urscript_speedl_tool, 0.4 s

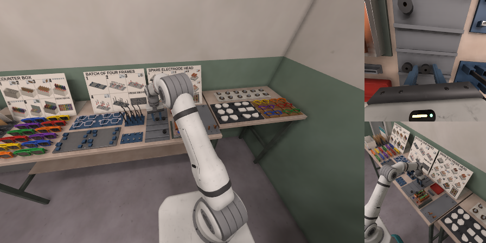R -180 594 636, 0 100 -1, -95 0 -32, 38. Base. Camera 616, 0 70 71, 100 0 0

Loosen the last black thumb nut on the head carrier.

speedl(in_tool([0.000, 0.000, -0.019, 0.00, 0.00, 0.00]), a=5)
rq_move(175)
set_base([0.000, 0.000, 0.000])
